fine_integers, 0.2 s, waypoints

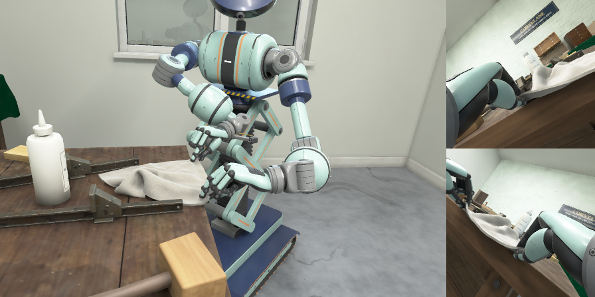R 525 189 811, 73 -8 -68, 68 -8 73, 0, tips 15 39 125, 16 53 126, 6 45 63, -10 43 56. L 670 357 813, 55 -50 -67, -50 45 -74, 0, tips 16 -48 124, 15 -63 125, 6 -45 63, -10 -43 56. Camera 1168 732 1185, -76 -53 -37, -59 81 6
52463,18871,81098,18215,16186,7116,0,1539,3941,12507,1632,5301,12603,619,4473,6290,-1043,4291,5569,67036,35750,81280,-10596,23843,-10528,0,1567,-4817,12373,1520,-6267,12541,648,-4492,6254,-1019,-4316,5560

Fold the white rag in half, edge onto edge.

52335,18707,81792,18390,16247,7162,0,1954,7648,10530,2428,1711,10506,619,4474,6279,-1039,4209,5617,66885,35619,82038,-10708,23974,-10295,17,1964,-7967,10593,2223,-2873,10867,647,-4488,6234,-1016,-4277,5594
